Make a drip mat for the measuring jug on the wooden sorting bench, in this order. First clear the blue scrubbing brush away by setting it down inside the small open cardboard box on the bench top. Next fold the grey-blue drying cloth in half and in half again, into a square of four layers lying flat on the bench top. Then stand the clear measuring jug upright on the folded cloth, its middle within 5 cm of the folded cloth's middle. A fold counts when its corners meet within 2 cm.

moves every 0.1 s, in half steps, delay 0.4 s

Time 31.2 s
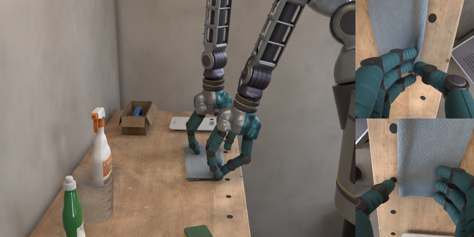C520 R535668646497600501400497496097t500437732i537562735m500562735r463562735e555471634 L540665588471596505596529496001t500513729i537492732m500483736r463492732e610482559

R494494500500500496500i500490500m500490500r500490500
R494494500500500496500t500509500i500488500m500488500r500488500
R494496500500500496500t500502500i500499500m500499500r500499500
R496498500t500508499i500498499m500498499r500498499
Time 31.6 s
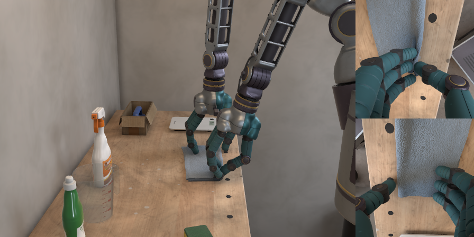C520 R533668646496600500400496496093t500439732i537560735m500560735r463560735e555471634 L540665588471596505596529496001t500513729i537492732m500483736r463492732e610483559

R496496498t500513498i500495499m500495499r500495499
R496496500t500514498i500493499m500493499r500493499
Rt500511498i500493499m500494499r500493499
R502498498500500498500t500509499i500493500m500493500r500493500
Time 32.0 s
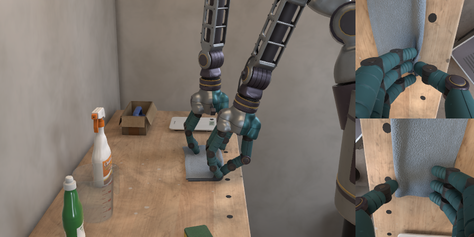C520 R532667646499600500400499496079t500445732i537552735m500552734r463552734e553471630 L540665588471596505596529496001t500513729i537492732m500483736r463492732e610483559

Rt500507499i500493500m500493500r500494500
Rt500507500i500494500m500494500r500494500
Ri500495500m500495500r500495500
hold
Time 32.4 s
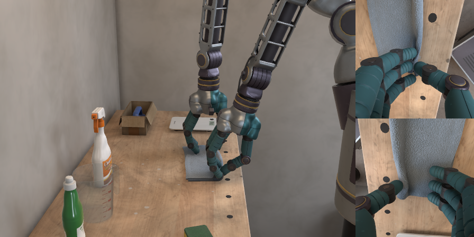C520 R531667646500600500400500496058t500459729i537545733m500545733r463545733e552471629 L540665587471596505596529496001t500513729i537492732m500483736r463492732e610482559

Rt500500501
Rt500499501i500498500m500498500r500498500
Rt500498502m500499501r500499501
Rt500498502
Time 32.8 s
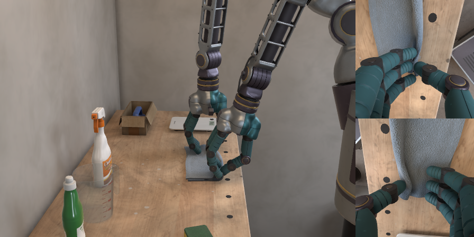C520 R531667646500600500400500496045t500465729i537538734m500538733r463539733e552471629 L540665587471596505596529496001t500513729i537492732m500483736r463492732e610482559

Rt500498501i500500501
Ri500499500m500499500
Ri500499501r500499500
R500498502500500502500
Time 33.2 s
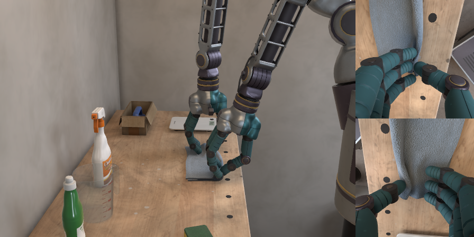C520 R531667646500600500400500496046t500463731i537537734m500537734r463537734e552471629 L540665587471596505596529496001t500513729i537492732m500483736r463492732e610482559

R500498502500500504500t500498500i500501500m500501500r500501500
R500500502500500506500
R498500498500500510500t500497500i500502500
R500502500500500512500t500502500i500499500m500499500r500499500
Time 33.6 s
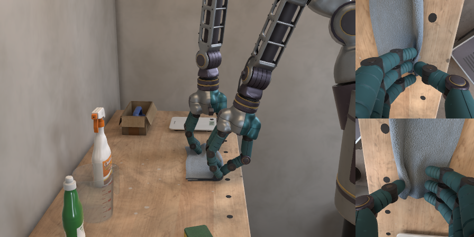C520 R531667646500600500400500496047t500462731i537537735m500537734r463537734e552471629 L540665587471596505596529496001t500513729i537492732m500483736r463492732e610483559

R500500500498500510500t500507499i500496500m500497500r500497500
R500498500498500508500t500512497i500494499m500495499r500494499
Rt500512497i500494499m500494499r500494499
Rt500507498
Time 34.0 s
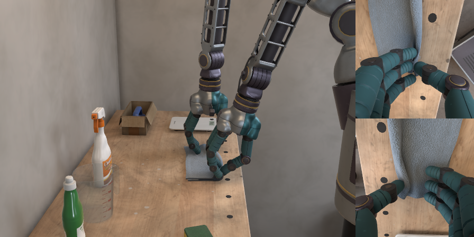C520 R530668646494600501400494497050t500460732i537537734m500537734r463537734e555471635 L540665588471596505596529496001t500513729i537492732m500483736r463492732e610483559

R502498498t500501500i500498500m500498500r500498500
Rt500498501
Rt500497502r500500501
Rt500497502i500500501m500501501r500501501
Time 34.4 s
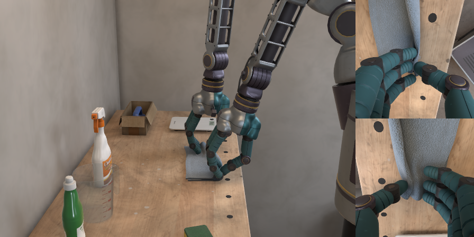C520 R529668646491600500401491497033t500471729i537532733m500532733r463532733e558471640 L540665587471596505596529496001t500513729i537492732m500483736r463492732e610483559

hold
Rt500498501
R502498498
hold
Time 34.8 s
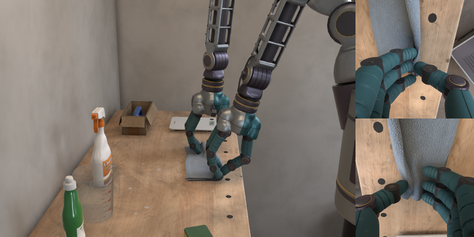C520 R529668646490600500401490497035t500469731i537531734m500531734r463531734e558472640 L540665588471596505596529496001t500513729i537492732m500483736r463492732e610483559

hold
R498498498500498502500
R494498498500496504500
R494498498500496502500t500497500i500502500m500501500r500502500
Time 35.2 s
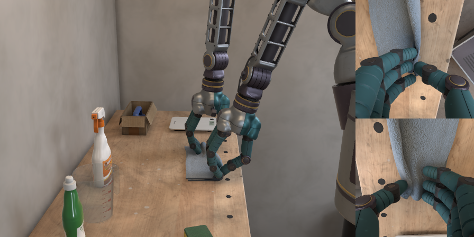C520 R529668646490600500401490497036t500468731i537531734m500532734r463532734e558471640 L540665588471596505596529496001t500513729i537492732m500483736r463492732e610483559

R496498498498496502500m500502500
R496500498500496500500t500492500i500508500m500507500r500507500
R498500498500496500500t500496500i500504500m500503500r500503500
R496498498500496500500t500489501i500509500m500509500r500509500
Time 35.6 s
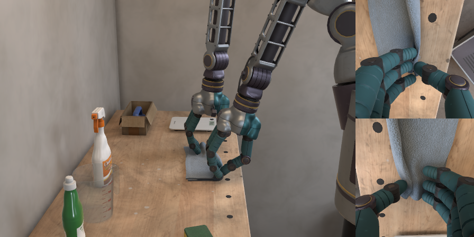C520 R528668646489599500401489495037t500467731i537531734m500532734r463532734e559472641 L540665587471596505596529496001t500513729i537492732m500483736r463492732e610483559

R498498498500496500500t500490501i500508500m500507500r500508500
Rt500489502m500508501r500508501
Rt500491501i500502500m500502500r500503500
Ri500499500m500499500r500499500
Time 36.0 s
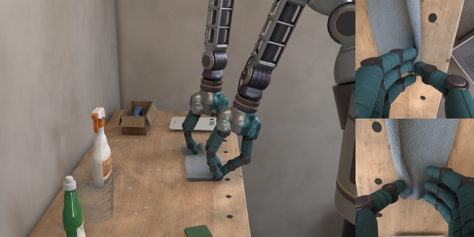C520 R527668645490599499401490492046t500462731i537537734m500537734r463537734e558472640 L540665587471596505596529496001t500513729i537492732m500483736r463492732e610483559

Rt500501500
Rt500509498i500496499m500496499r500496499
R502500500500500500500t500511498i500496499m500495499r500495499
R500502500500500498500t500506499i500498499m500497499r500497499
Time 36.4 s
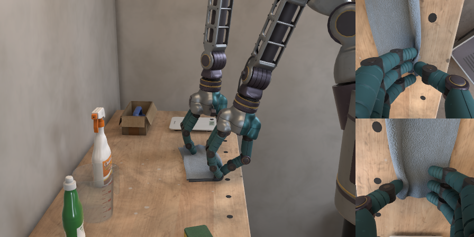C520 R527668645490599499401490491060t500455731i537543734m500543734r463543734e558472639 L540665587471596505596529496001t500513729i537492732m500483736r463492732e610483559

R498502500500500494500t500496501i500502500m500502500r500502500
R496500500500498494500t500489502i500506501m500506501r500506501
R496500498t500491502i500504501m500504501r500504501
R498500498502496498500t500487502i500508502m500509502r500509502
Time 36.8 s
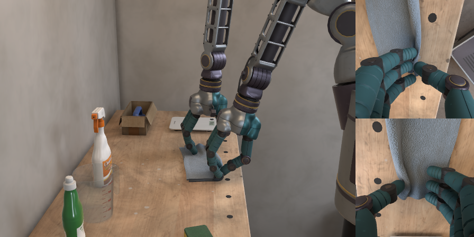C520 R527668645491600499401491491048t500463730i537539733m500539734r463539733e557472639 L540665588471596505596529496001t500513729i537492732m500483736r463492732e610483559

R498502496502494500500t500491501i500505501m500506501r500506501
R498502496500494500500t500486501i500510501m500511501r500511501
R500502496500496498500t500488501i500508500m500509500r500509500
R500502498t500489501i500508500m500509500r500508500
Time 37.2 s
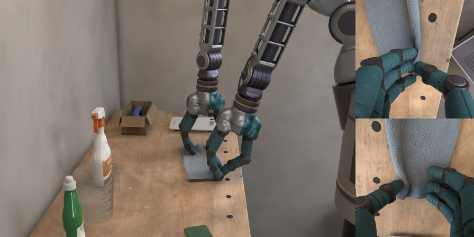C520 R526668645494600499401494489059t500456731i537543734m500543734r463543734e554472635 L540665588471596505596529496001t500513729i537492732m500483736r463492732e610483559

Rt500492501
Rt500497500i500502500m500502500
Rt500506500i500496500m500496500r500496500
Rt500512498i500492499m500492499r500493499
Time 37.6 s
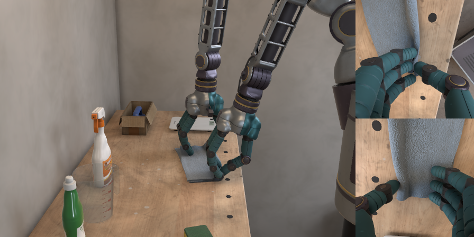C520 R525668645494600499401494486079t500445732i537552735m500553735r463553734e553472633 L540665587471596505596529496001t500513729i537492732m500483736r463492732e610483559

Rt500515498i500491499m500491499r500492499
Ri500493499m500493499r500493499
Ri500495500m500494500r500494500
Rt500502500i500496500
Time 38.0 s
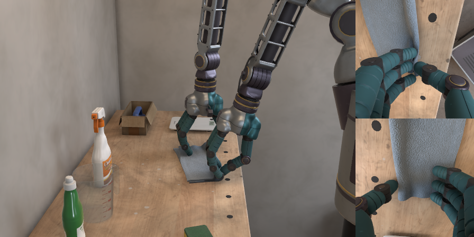C520 R525668645494600499401494486077t500447732i537551734m500552734r463552734e553472633 L540665587471596505596529496001t500513729i537492732m500483736r463492732e610483559

Rt500500501
Rt500499501
Rt500499501
R508498500500500496500t500497501i500501501m500501501r500501501
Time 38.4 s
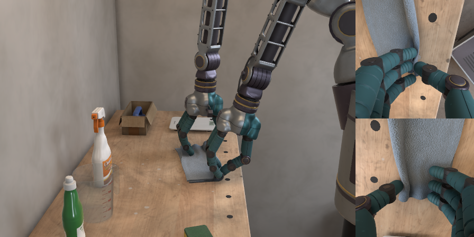C520 R524668645494600499401494486059t500458730i537544734m500545734r463545734e554473634 L540665587471596505596529496001t500513729i537492732m500483736r463492732e610483559

R510496502502500492500t500496501
R512494500502500490500t500489501i500508501m500507501r500507501
R512494500502500490500t500495500i500502500m500501500r500501500
R512496502502500492500t500492500i500507500m500507500r500506500
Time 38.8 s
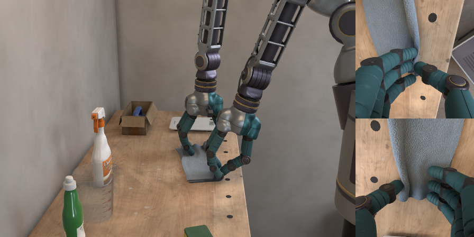C520 R525668645494600499401494486059t500457731i537544734m500544734r463544734e553472633 L540665587471596505596529496001t500513729i537492732m500483736r463492732e610483559

Rt500498500i500503500m500503500r500503500
Rt500493500i500509500m500509499r500509500
R500498500t500497500i500505500m500505500r500505500
R496498498500500498500t500496500i500506500m500507500r500507500
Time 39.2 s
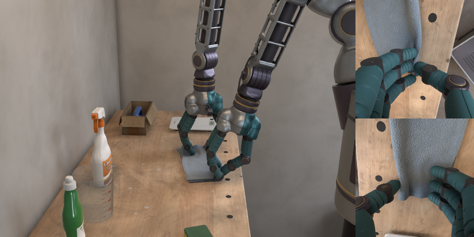C520 R526667645499600500401499486071t500449732i537549735m500549735r463548734e551472628 L540665588471596505596529496001t500512729i537492732m500483736r463492732e610483559

R494498498500500496500t500501500i500499500m500500501r500500501
R494498498t500502500i500499500m500499500r500499500
R494498498t500507499i500496500m500496500r500496500
R494498498t500512498i500494499m500494499r500494499
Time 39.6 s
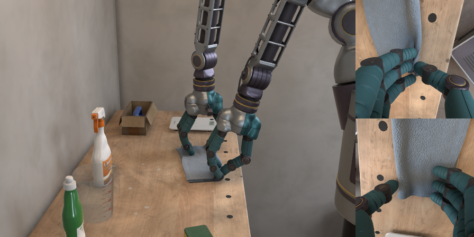C520 R526667645500600500401500486082t500445732i537555734m500555734r463555734e550472627 L540665588471596505596529496001t500512729i537492732m500483736r463492732e610483559

R494498498502500498500t500513498i500493499m500493499r500493499
R496498498t500511498i500493499m500493499r500493499
R496498498t500509499i500494500m500493500r500493500
R498498500t500507499i500494500m500494500r500494500
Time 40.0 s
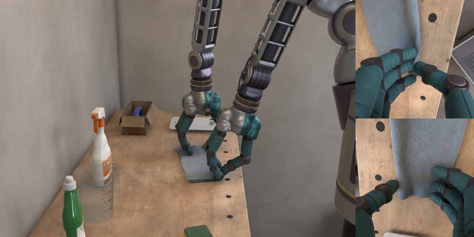C520 R525667645502600500401501486073t500450731i537551734m500552734r463551734e549473625 L540665588471596505596529496001t500512729i537492732m500483736r463492732e610483559

R498498500t500506500i500494500m500494500r500494500
R502502498498500506500t500506500i500494500m500494500r500494500
R504504498498500512500i500495500m500495500r500495500
R508502502498500514500t500502500
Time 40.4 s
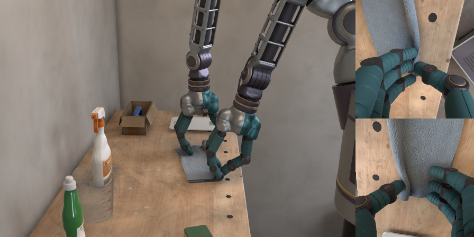C520 R523667644502600500401502486054t500462729i537544733m500544734r463543733e547473622 L540665587471596505596529496001t500512729i537492732m500483736r463492732e610482559

R506500500498500512500t500499501 L504496500
R504500500t500498502i500499501r500499501
Rt500497502m500500501r500500501
hold
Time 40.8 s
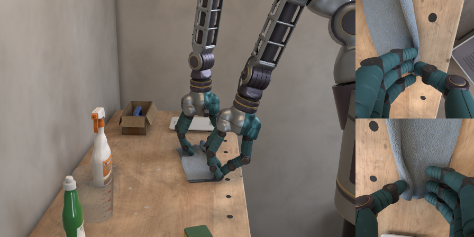C520 R523668644496600500401496486043t500467729i537538733m500538733r463538733e551473629 L540665588471596505596529496001t500512729i537492732m500483736r463492732e610482559

Rm500500501
Rt500498501
R498498498498498504500
R492496498498498506500
